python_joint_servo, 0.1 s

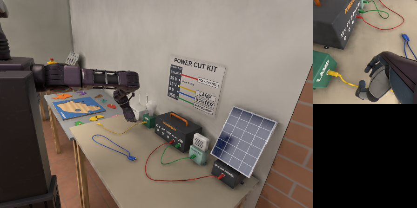R joints 61 82 -93 92 -117 76 24, 337 -546 87, 43 -39 -82, -90 -14 -40, 11, tips 14 23 91, 15 56 92, 6 36 62, -8 34 55, -18 33 50. Torso joints 784. Base. Camera -706 -284 639, 86 -34 -37, -34 -94 8
arm.servo_j([1.056, 1.439, -1.627, 1.602, -2.038, 1.325, 0.424])
arm.gripper.move(0.011)
arm.move_thumb(0.014, 0.023, 0.091)
arm.move_index(0.015, 0.056, 0.092)
arm.move_middle(0.006, 0.036, 0.062)
arm.move_ring(-0.008, 0.034, 0.055)
arm.move_little(-0.018, 0.033, 0.050)
torso.move(0.784)
base.move(0.000, 0.000, 0.000)

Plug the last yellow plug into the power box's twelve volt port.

arm.servo_j([1.057, 1.458, -1.616, 1.653, -2.019, 1.331, 0.463])
arm.move_middle(0.006, 0.037, 0.062)
arm.move_ring(-0.009, 0.035, 0.054)
